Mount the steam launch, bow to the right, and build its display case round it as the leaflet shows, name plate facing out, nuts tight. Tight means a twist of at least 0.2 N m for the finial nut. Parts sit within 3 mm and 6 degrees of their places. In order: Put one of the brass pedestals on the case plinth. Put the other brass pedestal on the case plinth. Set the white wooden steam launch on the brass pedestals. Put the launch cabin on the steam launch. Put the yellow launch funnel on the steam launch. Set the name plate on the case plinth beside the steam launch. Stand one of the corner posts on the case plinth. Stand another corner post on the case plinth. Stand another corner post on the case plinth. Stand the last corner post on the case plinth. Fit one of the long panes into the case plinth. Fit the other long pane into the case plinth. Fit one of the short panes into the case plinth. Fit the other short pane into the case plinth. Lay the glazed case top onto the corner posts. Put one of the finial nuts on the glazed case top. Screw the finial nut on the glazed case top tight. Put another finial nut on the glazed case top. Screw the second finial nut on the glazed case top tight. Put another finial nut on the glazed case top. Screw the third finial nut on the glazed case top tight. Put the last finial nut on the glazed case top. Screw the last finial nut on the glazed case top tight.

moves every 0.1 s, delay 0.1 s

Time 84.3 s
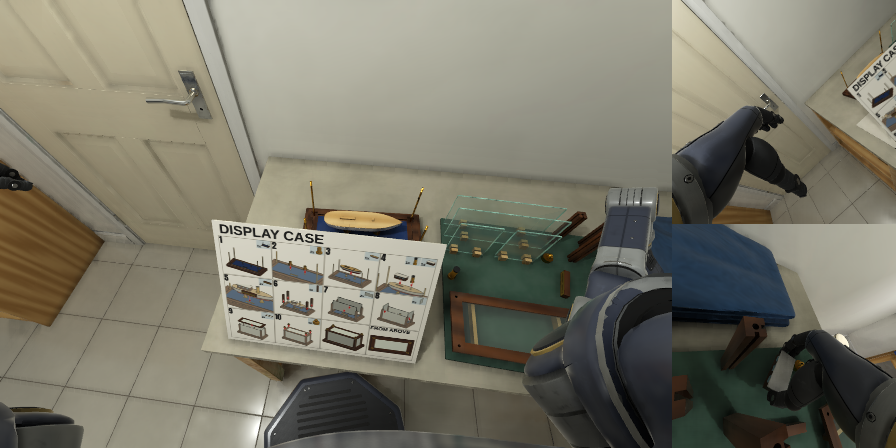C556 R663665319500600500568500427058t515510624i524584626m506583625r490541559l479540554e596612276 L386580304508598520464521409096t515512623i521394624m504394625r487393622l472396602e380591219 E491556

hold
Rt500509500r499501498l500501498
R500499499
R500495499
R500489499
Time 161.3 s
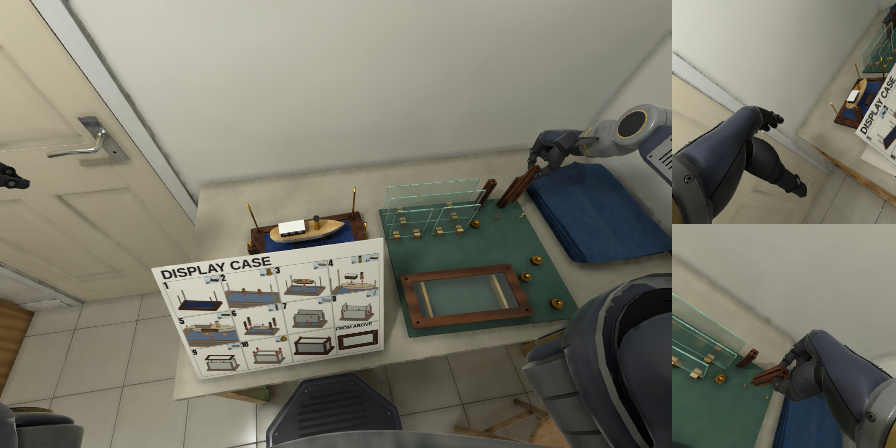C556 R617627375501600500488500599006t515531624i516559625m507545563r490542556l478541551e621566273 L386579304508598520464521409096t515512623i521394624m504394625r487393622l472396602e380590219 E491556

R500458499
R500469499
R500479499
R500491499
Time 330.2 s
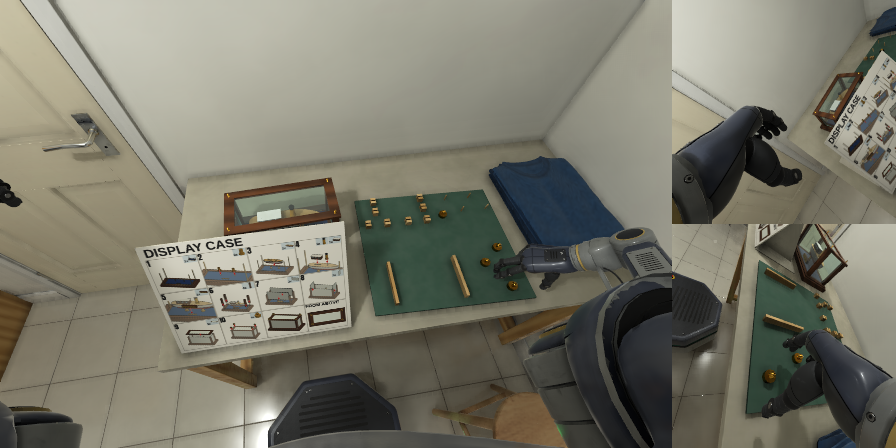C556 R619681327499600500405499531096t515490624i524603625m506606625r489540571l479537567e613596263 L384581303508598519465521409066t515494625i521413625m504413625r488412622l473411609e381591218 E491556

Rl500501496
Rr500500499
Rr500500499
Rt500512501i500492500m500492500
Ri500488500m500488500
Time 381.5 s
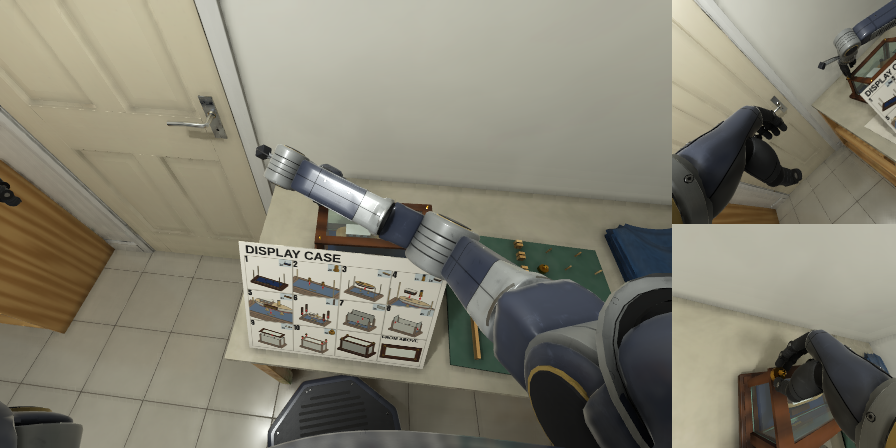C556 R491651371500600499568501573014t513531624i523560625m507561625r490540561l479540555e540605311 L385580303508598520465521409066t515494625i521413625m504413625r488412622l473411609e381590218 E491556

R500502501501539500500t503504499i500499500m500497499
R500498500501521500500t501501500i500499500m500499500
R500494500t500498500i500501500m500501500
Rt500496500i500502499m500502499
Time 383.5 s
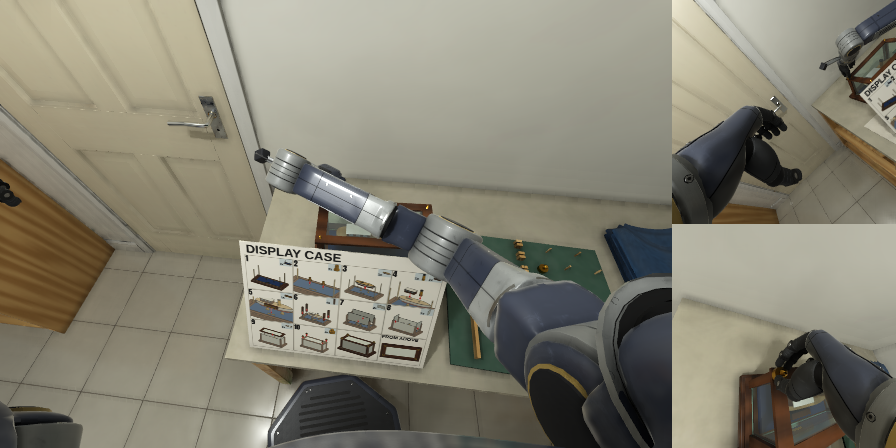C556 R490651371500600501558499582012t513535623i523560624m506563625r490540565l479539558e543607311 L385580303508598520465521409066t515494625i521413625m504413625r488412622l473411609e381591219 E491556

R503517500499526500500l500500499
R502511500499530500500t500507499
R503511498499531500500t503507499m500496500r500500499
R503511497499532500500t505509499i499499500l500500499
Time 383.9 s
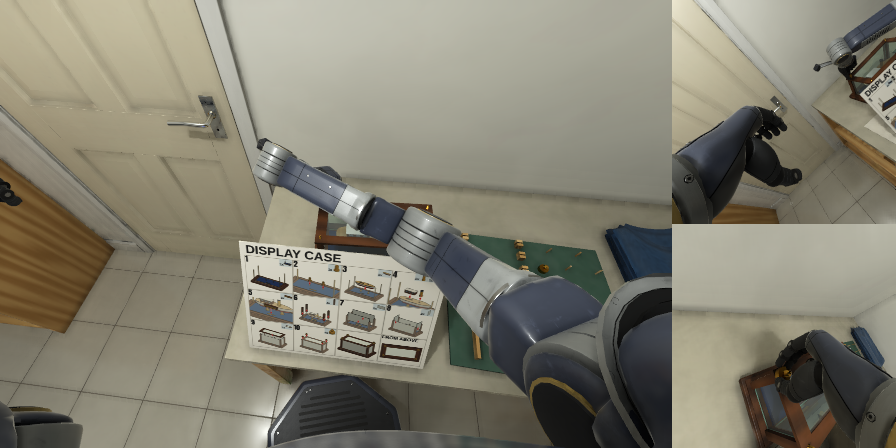C556 R490653372500600501582499558014t511532623i524561624m506562624r490540563l479540557e533603311 L385580303508598520465521409066t515494625i521413625m504413625r488412622l473411609e381590218 E491556

R504510498500532500500t503509498i499498500m500496500r499501498
R502508496499522501500t501511497
R501508494499510501500t499512496i500497499m500497501l500500499
Rt499512496m500496501r500500499
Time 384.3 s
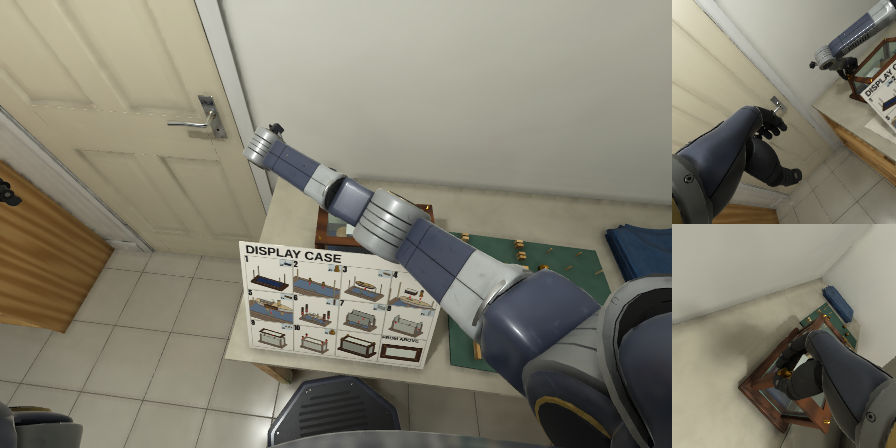C556 R491653372500600501598499521010t516534624i523559624m506560622r490541562l479540556e520594312 L385580303508598519465521409066t515494625i521413625m504413625r488412622l473411609e381590218 E491556

Rt500513495i500498499m499495500
R501508494t500514495i500498500m499494500
R501504494499499500500t500515495i500498500m499493500r500501499l500501499
R501498493499496500500t500514495
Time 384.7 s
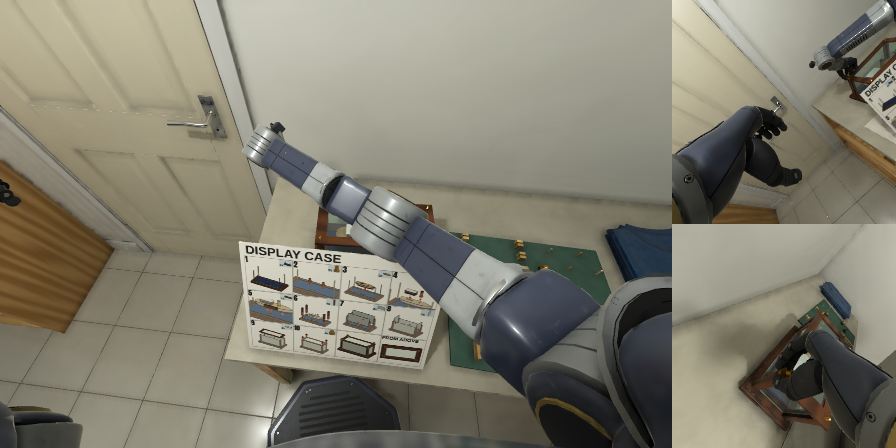C556 R491653372500600501598499519010t517534624i523556623m507561622r490541561l478540555e519593312 L385580302508598520465521409066t515494625i521413625m504413625r488412622l473411609e381590218 E491556

R501492494499495500500t499502499i500501500m500498500r500500501l500500501
R502488495499496500500t498493501i500503500m500502498
R502488496500485500500t498492501i500505500m500503498e520508503
R501494496500468501500t499492501i500505500m500504499
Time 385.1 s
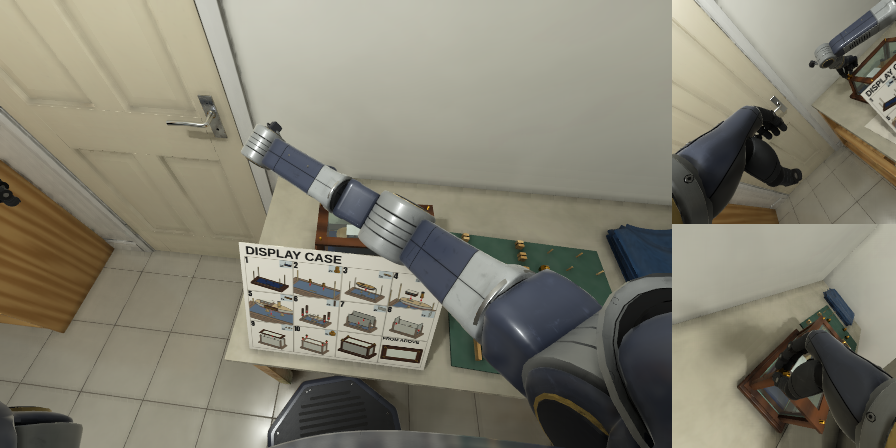C556 R491650370501600500596499526008t518536623i523557623m506561624r490541561l478540556e523596311 L385580302508598519465521409066t515494625i521413625m504413625r488412622l473411609e381590217 E491556

R501500497499457500500t498501500i501503501m500502502r500499505l501499504
R501502499500453500500t500514497i500497500m500496500r500499503l501499502
R501504498500463500500t499504501i501500502m500498502r500499503l500500503
R501507498500483500500t499496501i500499501m500498501l500500501
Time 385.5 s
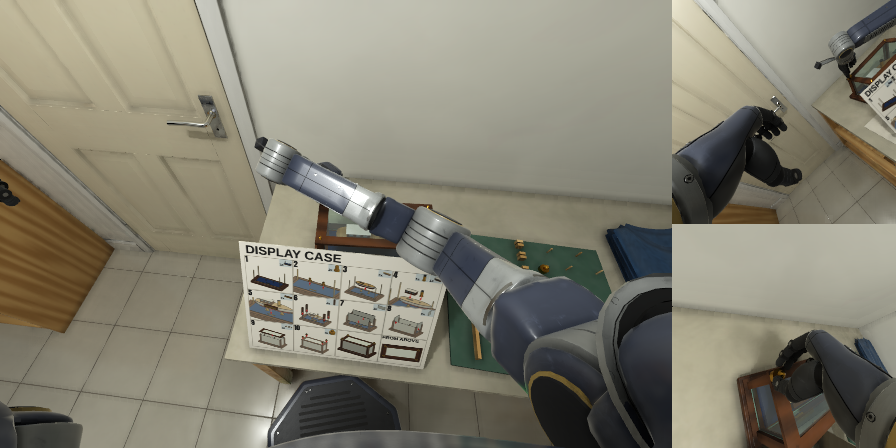C556 R491649370500600500571500570016t516532623i523561624m506565624r490540564l479539558e541606310 L385580302508598520465521409066t515494625i521413625m504413625r488412622l473411609e381590218 E491556

R502510500500498500500m500497501r500500501
R502513499500505500500t500509498i499496499m500497499r500500499l500500499
R502515499499509500500t501514496i499495498m500496498r500500497l501500497
R502518499499511500500t500507499i500499499m500498499e490498501
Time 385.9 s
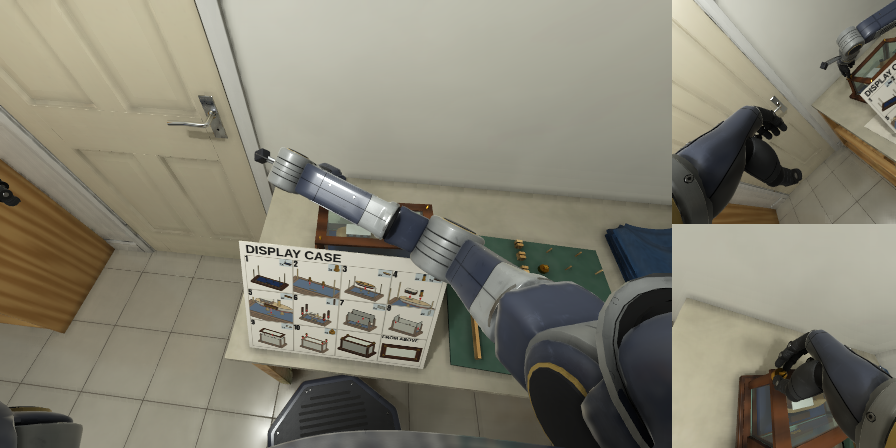C556 R490650371500600501553499585012t516534623i523560625m506561625r490540566l479539559e544608309 L385580302508598520465521409066t515494625i521413625m504413625r488412622l473411609e381590218 E491556

R503520500499516500500t500504499m500498499r500501498l500501498e485495502
R504519501498525500500i500502501
R504519501498530500500m500497500
R504519500498532499500
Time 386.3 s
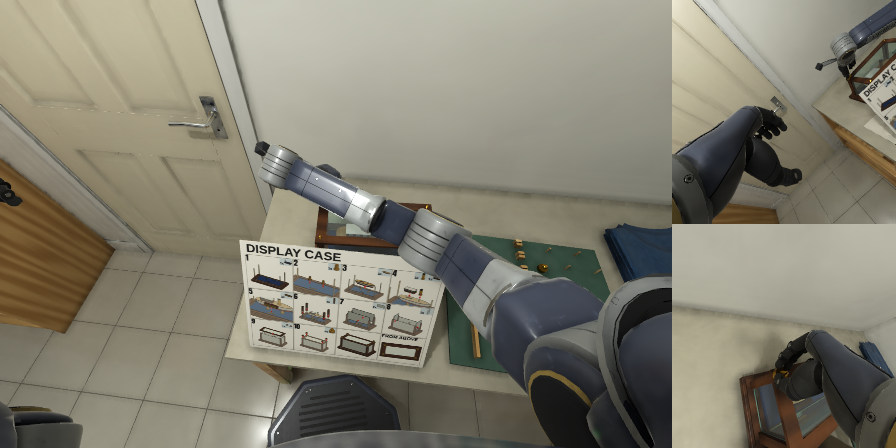C556 R490651372499600502573499569009t515537622i523558624m506564624r490541562l478540556e537605312 L385580303508598520465521409066t515494625i521413625m504413625r488412622l473411609e381591220 E491556

R504519500498532499500
R504519500498532500500
R504519498499525500500
R504519497499512500500
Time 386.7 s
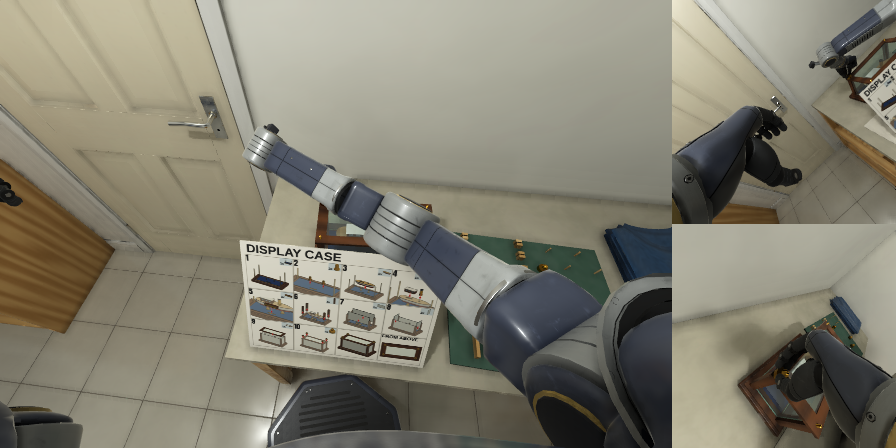C556 R490651373500600501594500534009t514537622i523558625m506564624r490541562l478540556e523596314 L385580303508598520465521409066t515494625i521413625m504413625r488412622l473411609e381591220 E491556

hold
hold
R503512497499499500500
R503506497499496499500t502502501m500497500
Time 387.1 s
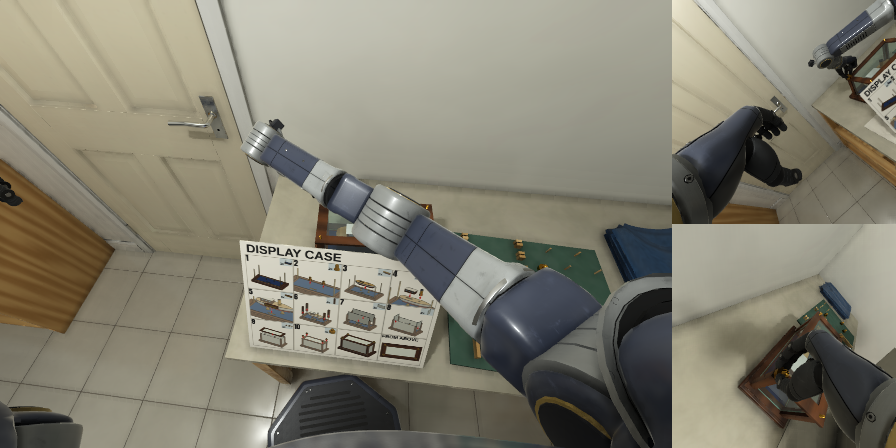C556 R490651373500600501598500520009t513537622i523558625m506564624r490541562l478540556e520593314 L385580303508598520465521409066t515494625i521413625m504413625r488412622l473411609e381590219 E491556

R503500498499495499500t500501500m500499500
R503496498499493500500t499500499i500501500m500501500
R502495497500480500500t499498499i500503500m500504500
R501495496500465500500t501496502i501501501m500500501r500499504l501499503e537521498
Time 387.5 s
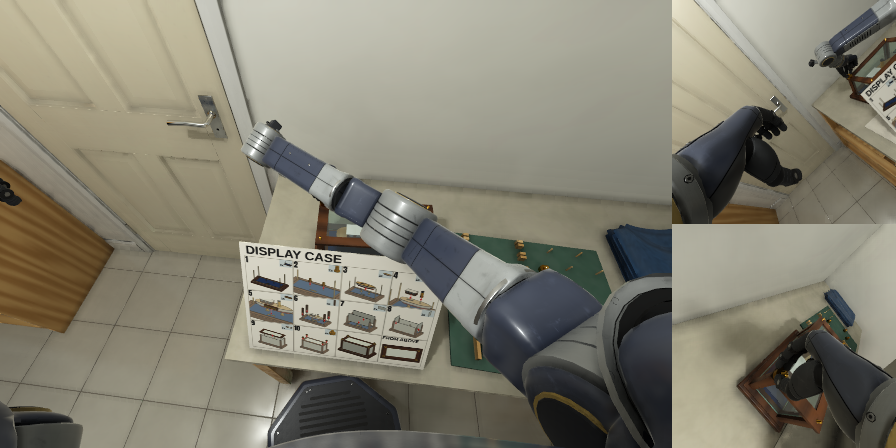C556 R491650371500600500596500529010t514536623i523559625m506563624r490541562l478540556e524596312 L385580303508598519465521409066t515494625i521413625m504413625r488412622l473411609e381590217 E491556

R501499495500456500500t501494502m500497501e545522496
R501502497500454500500r500500503e545520493
R500505498500468500500m500496500l500500501
R500508499t500508499i499496499m500498499r500500499
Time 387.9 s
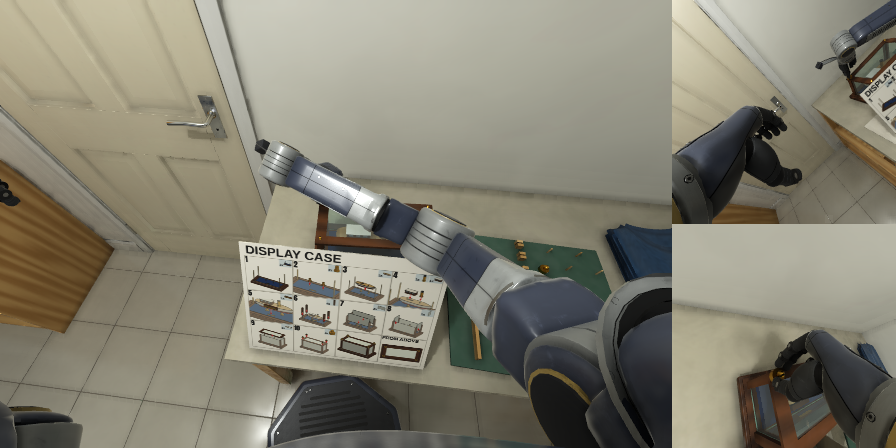C556 R491649370500600500568500573016t515531624i524560626m506563625r490540566l479539559e543606310 L385580302508598520465521409066t515494625i521413625m504413625r488412622l473411609e381590218 E491556

R499509500500501500500t501514497i499494498m500497498r500500497l500500498
R500511499500506500500t501510498i499497499m500500499
R501514499500509501500i500498499
R502516500499511501500t503508498m500497500r500501499l500501499
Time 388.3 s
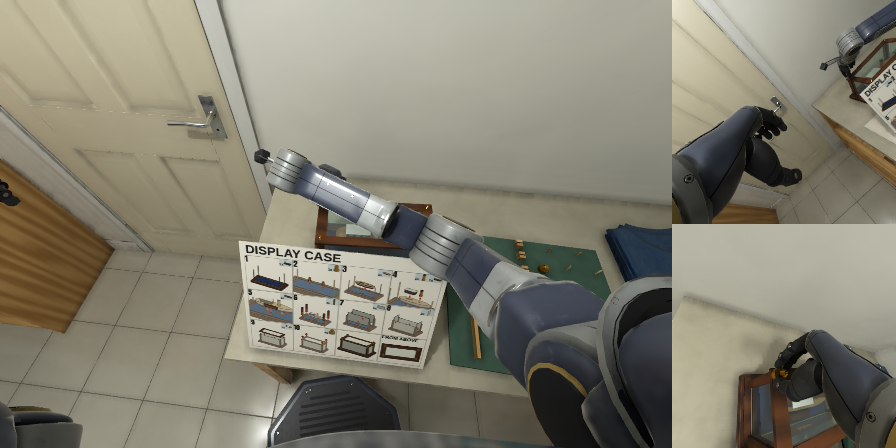C556 R490651371501600501555499583015t513531624i524558625m506563624r490540564l479539558e544607310 L385580303508598520465521409066t515494625i521413625m504413625r488412622l473411609e381590219 E491556

R503512501499518500500t502509498i499496499
R503511500499527499500t502508498r500501499l500500499
R503511499500531499500t501509498i499497499m500497500
R503510498500532500500t501510497r500500499
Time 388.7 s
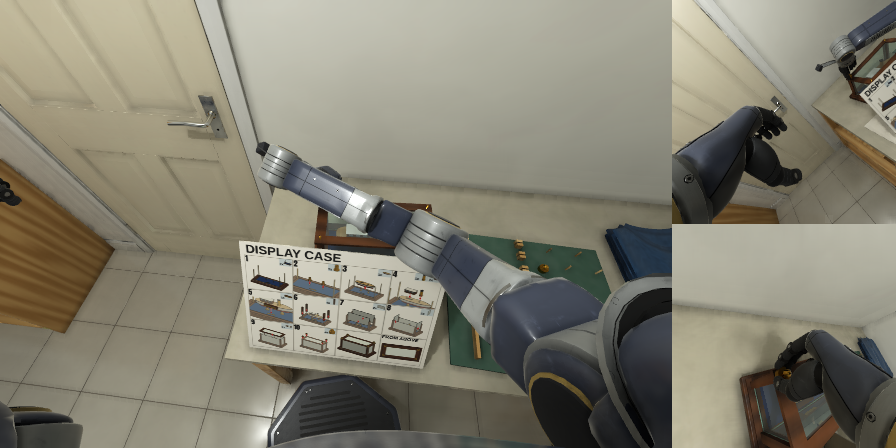C556 R490653371500600500571500570011t514533624i523556625m506562624r490541563l478540557e536604311 L385580303508598520465521409066t515494625i521413625m504413625r488412622l473411609e381590219 E491556

R504509498499532500500t501510497i500498499m500496500r500500499l501500499
R504508497499531500500t500510497i500498499r500500499l501501499
R503508495499521500500t499511496m499497500r500500499
R502508493499509500500t499512496m499496500r500500499l500501499
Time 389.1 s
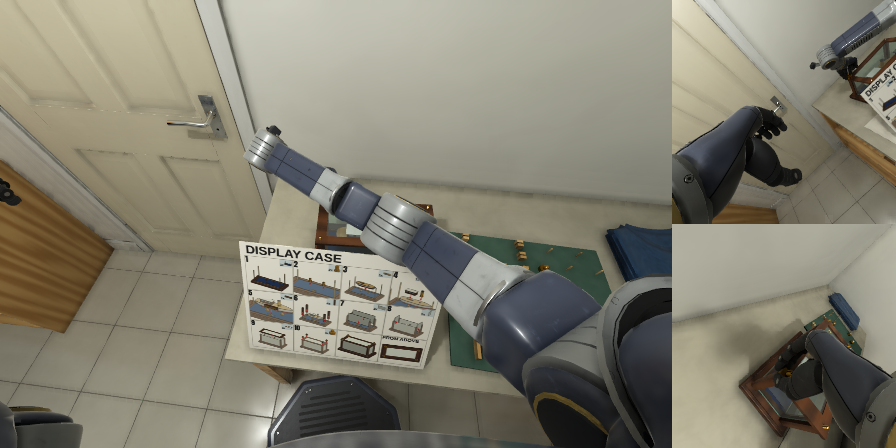C556 R491653372500600501597500526005t517536623i523553623m507560622r490541562l479540556e522595311 L385580303508598519465521409066t515494625i521413625m504413625r488412622l473411609e381590218 E491556

Ri499498500r499500498
Rt500511496l500500499
Rt500512496i499497499m500494499r500501499
R502506492499500500500t500512495i500496498m500493498r500501499l501500499
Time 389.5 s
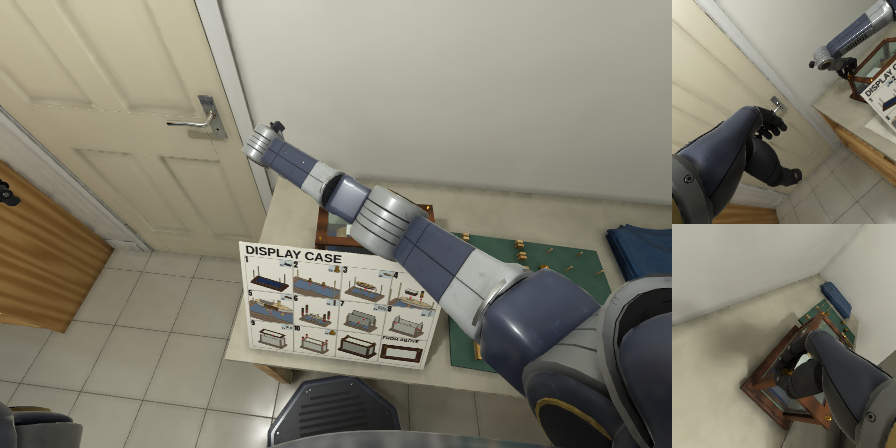C556 R491653372500600501598500519001t518541622i522552623m506560623r490541560l478541555e519593311 L385580302508598520465521409066t515494625i521413625m504413625r488412622l473411609e381590218 E491556

R502500492499497500500t500513495i500495498m499492498r500501498l501500498
R502494493499495499500t499504499i500499500m499496500r500500499l500500499
R502488494500496499500t496492503i499502500m500502501r500499503l500499502
R501487495500497500500t497486504i500507501m501507501r500498503l500499503e505498503
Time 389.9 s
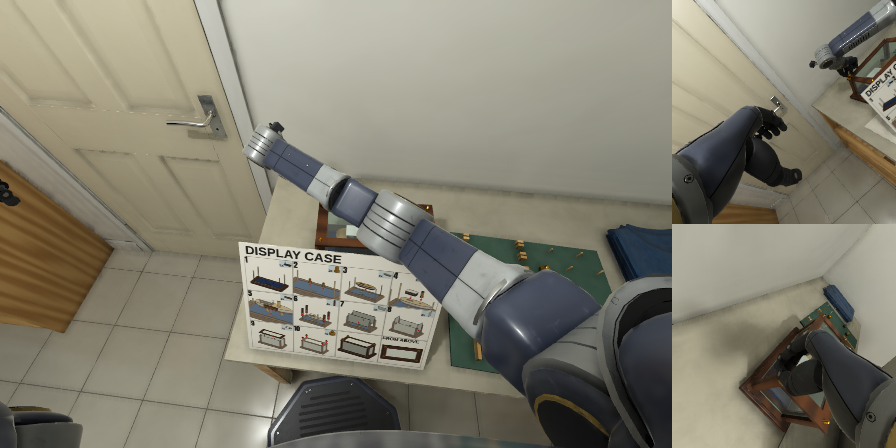C556 R491652371499600500597500523000t520549619i524555624m506558623r490542558l478541553e522596311 L385580302508598519465521409066t515494625i521413625m504413625r488412622l473411609e381590217 E491556

R501493495t496487503i500507500m501508501r500500502l500500502e502496503
R501497497t497488502i500507500m500507501r500500502l500500502
Rt497489501i500506500m500502500
Rt498493501r500500502
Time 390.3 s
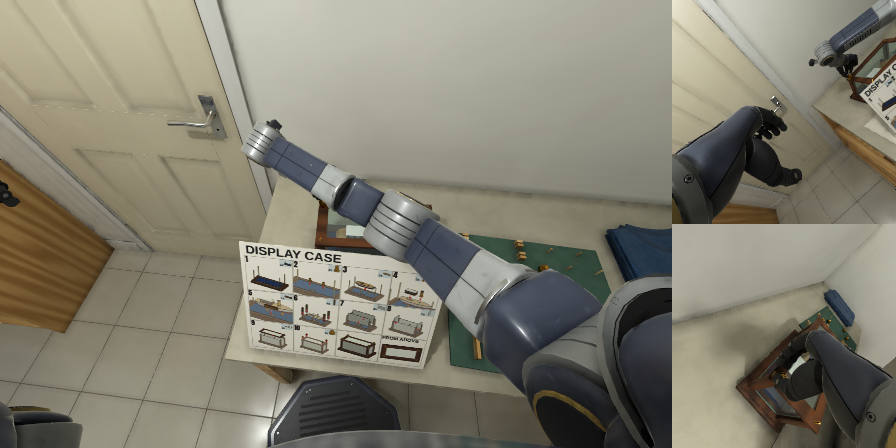C556 R491649370500600500596500527016t517533623i523562625m507566625r490541561l478540556e524596313 L385580302508598520465521409066t515494625i521413625m504413625r488412622l473411609e381590218 E491556

R501499499500492500500t499497501m500500501r500500502l501500502
R500499496500476500500m500500501r500500502
R500499494500464500500t500505500i500497500m500497500r500499503l501499502
R501501494500457500500t500506500m500495500
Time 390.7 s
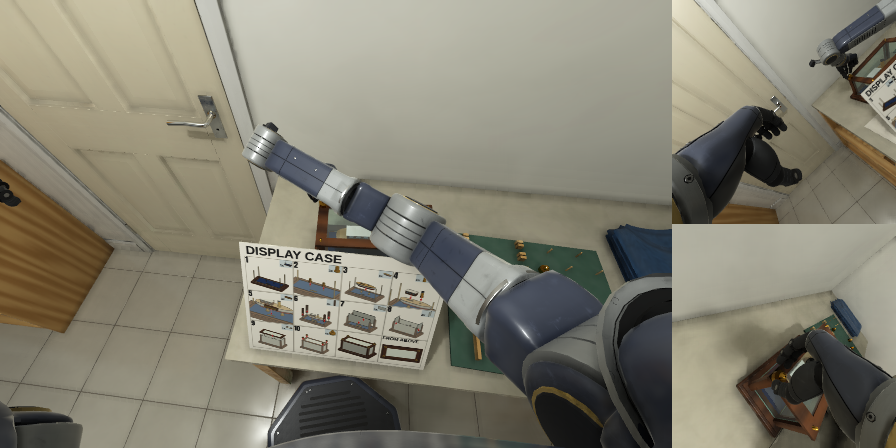C556 R491649370500600500590500543025t515527624i523566625m506567625r490541564l479540558e530600311 L385580302508598519465521409066t515494625i521413625m504413625r488412622l473411609e382590217 E491556

R501503497500456500500t500505500i500497500m500495500l500500501e543518494
R500506498500473500500t500504500i500497500m500495500
R500509499i500497501m500497500
R500510499500502500500t500503499i500501500m500498499
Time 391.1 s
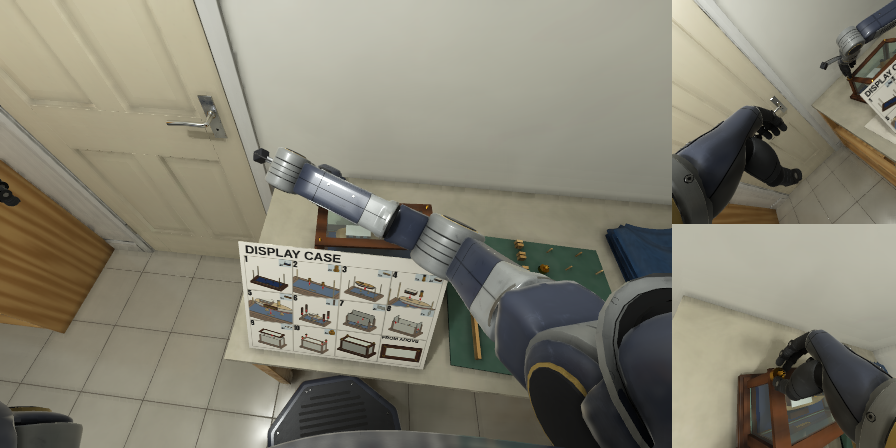C556 R490650369500600500553500585014t515533624i523562625m506561625r490540566l479539560e545607309 L385580302508598520465521409066t515494625i521413625m504413625r488412622l473411609e381590218 E491556

R501514498500506500500t501507498i500499499m500497498r500501498l500500499
R502516499499509500500l500500498
R502518500499513500500r500500497l500500497
R503517500499520500500r500500498
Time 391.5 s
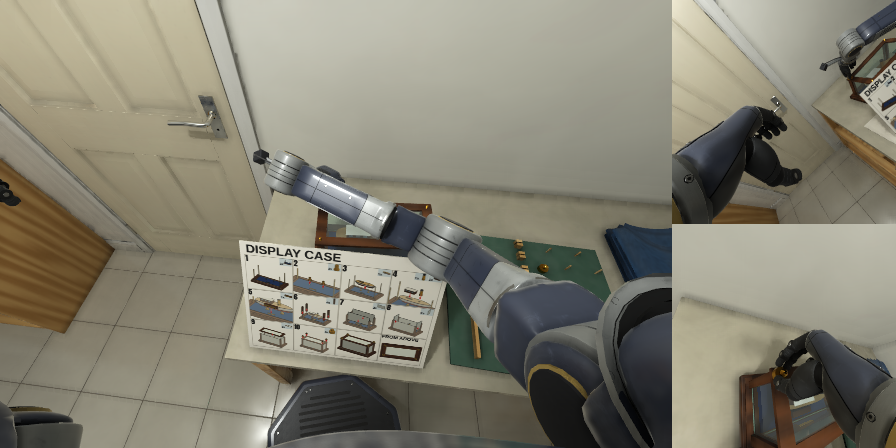C556 R490651370500600501558499581014t516533624i524561625m507563625r490541565l478539559e543607311 L385580303508598520465521409066t515494625i521413625m504413625r488412622l473411609e381590219 E491556

R503511499499527500500t500506499m500495500
R503510499499531500500t501507499i499499500r500500499
R503510498500532500500t501509497i499498499m499495499l501501499
R503510498500532500500t501510497i500498499m499495499r500501499
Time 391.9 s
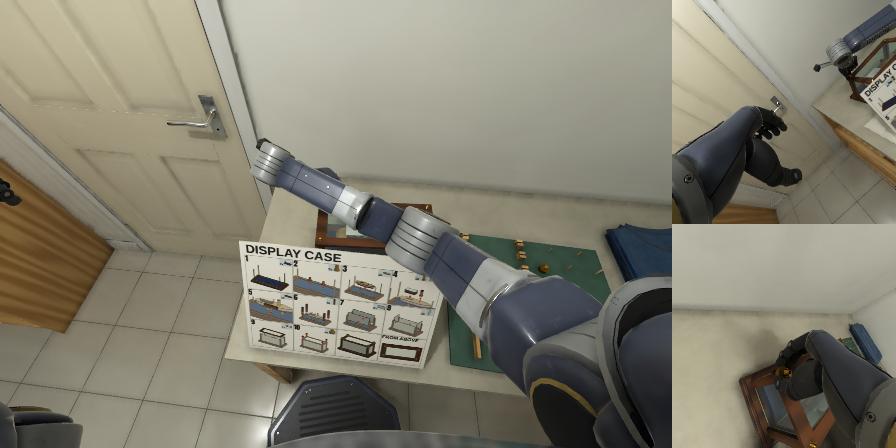C556 R490653370500600500583500555012t515534624i523560624m507561624r490541563l478539557e532603311 L385580303508598520465521409066t515494625i521413625m504413625r488412622l473411609e381590219 E491556

R503510496499530500500t500510497i500498500m499493499r500501499
R502508494499519500500i500498500r500501499l500500499
Rt499511497r499500499
Rt499512496i500498499m499493499
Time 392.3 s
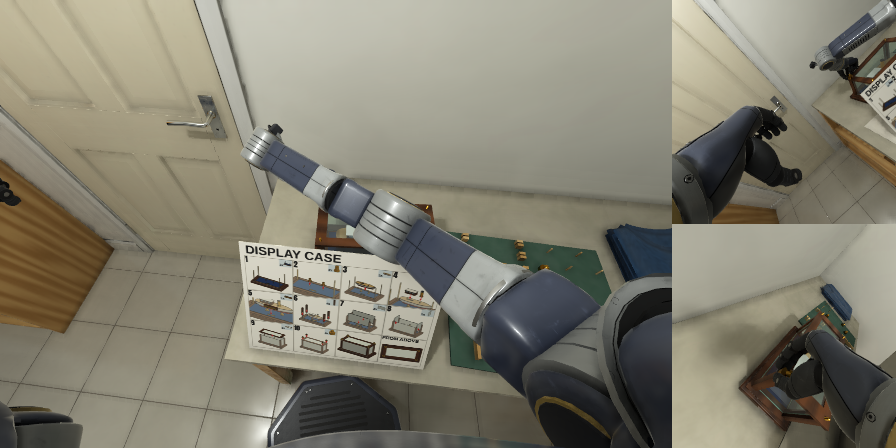C556 R491653371501600501598499520007t518537623i523558624m506560623r490541562l479540556e520594311 L385580302508598519465521409066t515494625i521413625m504413625r488412622l473411609e381590218 E491556

Rt499512495i500497499m499492498r500500499
Rt499513495m499491498r500500498l501500499
R502506492498500500500t497514495r500501498
R502500492498497500500t498513495i499498499m500490497r500501498l501501498
